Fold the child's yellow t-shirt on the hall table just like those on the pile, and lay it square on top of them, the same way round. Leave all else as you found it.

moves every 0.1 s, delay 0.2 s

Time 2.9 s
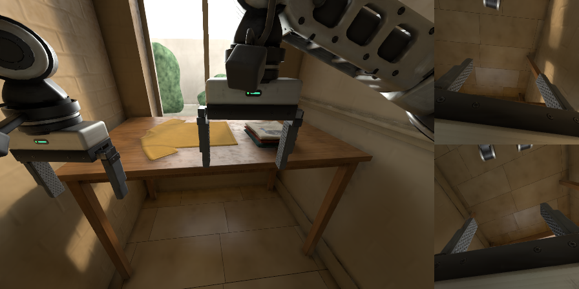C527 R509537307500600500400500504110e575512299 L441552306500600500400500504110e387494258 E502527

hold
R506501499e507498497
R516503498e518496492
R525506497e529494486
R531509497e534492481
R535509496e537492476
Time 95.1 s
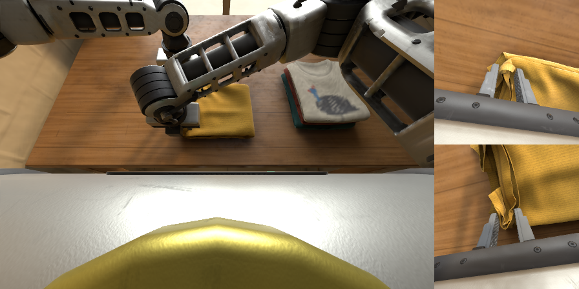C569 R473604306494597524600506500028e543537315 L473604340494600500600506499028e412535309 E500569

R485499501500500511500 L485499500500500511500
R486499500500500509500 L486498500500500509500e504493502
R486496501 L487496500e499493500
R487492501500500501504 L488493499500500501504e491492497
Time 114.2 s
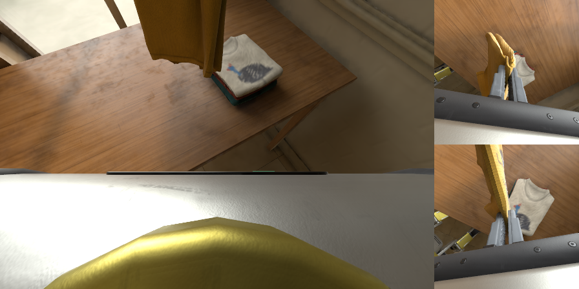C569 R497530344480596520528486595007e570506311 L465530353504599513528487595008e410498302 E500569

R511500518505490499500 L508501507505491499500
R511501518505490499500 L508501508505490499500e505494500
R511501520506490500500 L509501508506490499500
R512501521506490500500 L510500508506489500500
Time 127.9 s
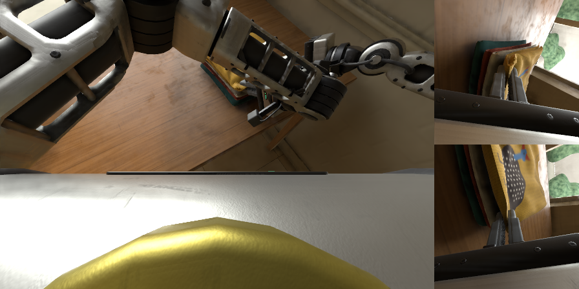C569 R545590350436556553468419548008e623545264 L517590332455559568468419549008e477530308 E500569

R502497497498500498506 L502496497498500498506
R502497496497500498500 L502497497497500498500
R503497495496500498500 L503497495496500498503
R504497494495500497500 L504497493495500497500
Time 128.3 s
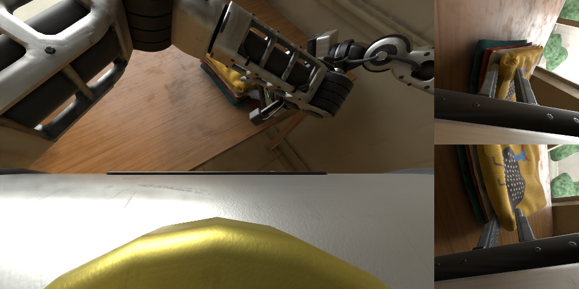C569 R546588349438559551466421551028e623544264 L518588331456561566466421551028e476529308 E500569

R505497491493500496500 L505497492494500496500
R506497490492500495500 L507498490493500495500
R507496490492500495505 L507498489492500495500
R507494490492500494500 L507495490491500494500e495493503
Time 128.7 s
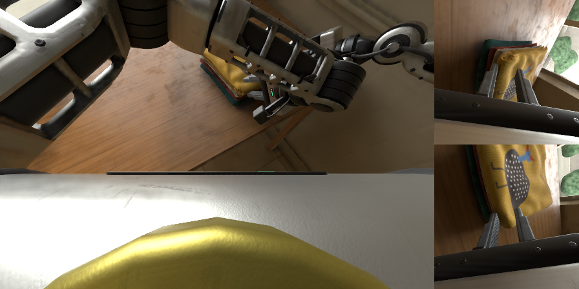C569 R548587346441566546463427557028e624542263 L520587328460568561462427557031e475529309 E500569

R506492491492500494497e501496501 L506491492491500494500e494485503
R504489493491500494500e498497508 L504488494491500494500e492485504
R502486495489499494500 L503486496490500494500e488485504
R500484499489499493500 L501485499489500493500e484484505
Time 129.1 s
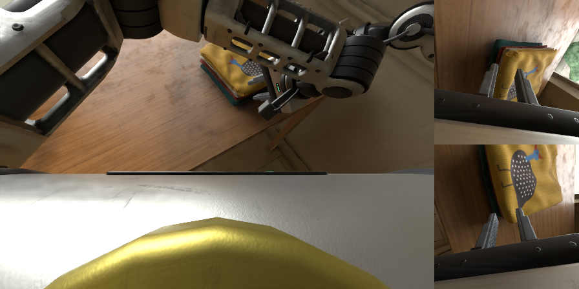C569 R551584342447576537457438566030e624540263 L523584324466579552457438566031e473526310 E500569

R499485501489500493500 L498485501489500492500e481487506
R498486503490500493500 L497486503490500493500
R497487505491500494500 L496487504492500494500
R498492504495500496500 L498492503495500497500
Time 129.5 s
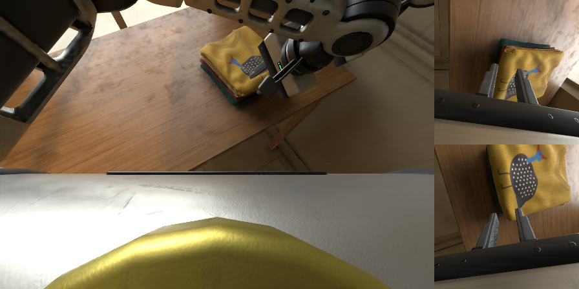C569 R551578341455586524452454574030e621539271 L523578323475589538451454574031e467520312 E500569

R499498501498500498500 L499497502498500499500
hold
R500500500 L500500500
hold
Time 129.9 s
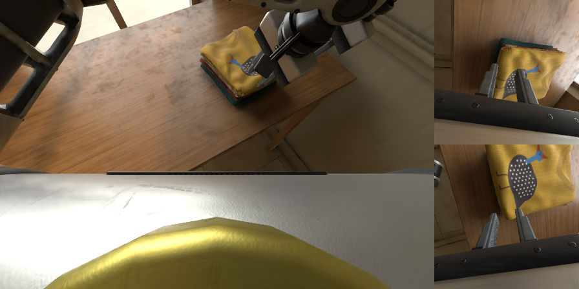C569 R550575342459589518449461577030e618539278 L522575325479592533449461577031e462519313 E500569

hold
R501500501
R501501501
hold
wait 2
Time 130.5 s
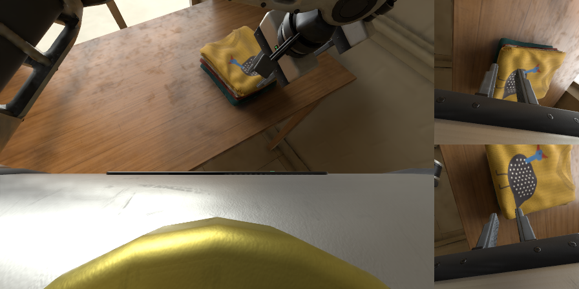C569 R551575343459589518449461577030e618539278 L522575324479592533449461577031e462519313 E500569

R502498498500500500505 L494498497499499499504
R505497496500500499511 L487496493498498499510e487492502
R508495494499501498500 L481495490498498498500e481491503
R510494493499501497507 L479495489498498498508e478492503
R511494493499500497500 L478494489498497498500e476488502
